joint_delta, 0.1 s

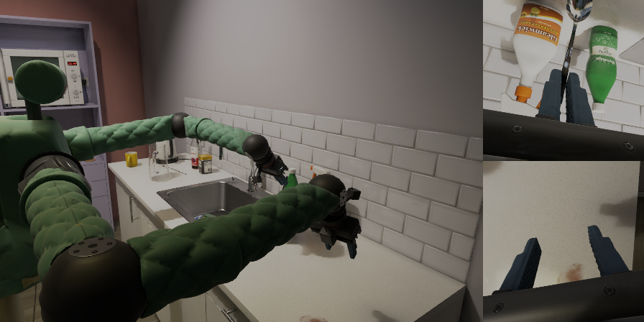R joints 36 95 -36 109 -87 58 1, 678 -659 1096, 48 13 -87, 26 -97 0, 55. L joints 96 3 -92 90 -126 90 -87, 820 -256 1139, 67 6 -74, -9 100 0, 8. Torso joints 706. Camera 49 -1160 1533, 52 81 -26, 84 -54 0

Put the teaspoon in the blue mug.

R500499500500500500500500 L477500495499491494504493
